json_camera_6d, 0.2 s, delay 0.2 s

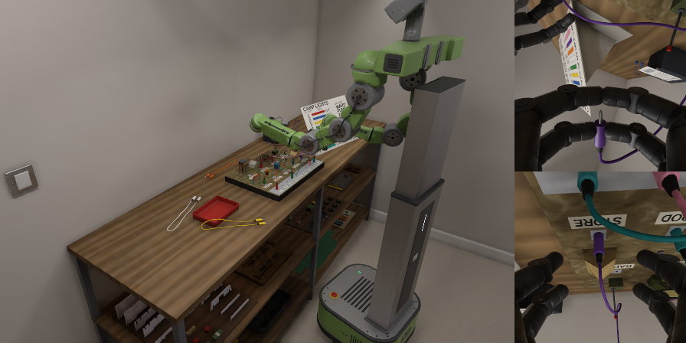R 253 -119 2013, -50 53 69, -61 35 -71, 69, tips 18 -42 147, 18 43 147, -18 41 147, -18 -42 147. L 142 -230 1964, 53 3 84, -84 7 53, 0, tips 18 7 129, 18 -4 129, -18 -10 129, -18 12 130. Base. Camera 921, 0 -89 -47
{"right": {"position": [0.253, -0.119, 2.013], "rotation": [0.614, 0.776, -0.144, -0.609, 0.349, -0.712], "gripper": 0.069, "thumb": [0.018, -0.042, 0.147], "index": [0.018, 0.043, 0.147], "middle": [-0.018, 0.041, 0.147], "ring": [-0.018, -0.042, 0.147]}, "left": {"position": [0.142, -0.230, 1.964], "rotation": [0.044, 0.997, -0.059, -0.844, 0.069, 0.532], "gripper": 0.000, "thumb": [0.018, 0.007, 0.129], "index": [0.018, -0.004, 0.129], "middle": [-0.018, -0.010, 0.129], "ring": [-0.018, 0.012, 0.130]}, "base": [0.000, 0.000, 0.000]}

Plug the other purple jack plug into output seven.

{"right": {"position": [0.277, -0.138, 1.983], "rotation": [0.615, 0.776, -0.144, -0.609, 0.350, -0.712], "gripper": 0.071, "thumb": [0.018, -0.043, 0.147], "index": [0.018, 0.043, 0.146], "middle": [-0.018, 0.043, 0.147], "ring": [-0.018, -0.043, 0.146]}, "left": {"position": [0.142, -0.230, 1.964], "rotation": [0.044, 0.997, -0.059, -0.844, 0.069, 0.532], "gripper": 0.000, "thumb": [0.018, 0.001, 0.125], "index": [0.018, 0.006, 0.123], "middle": [-0.018, -0.001, 0.124], "ring": [-0.018, 0.002, 0.124]}, "base": [0.000, 0.000, 0.000]}
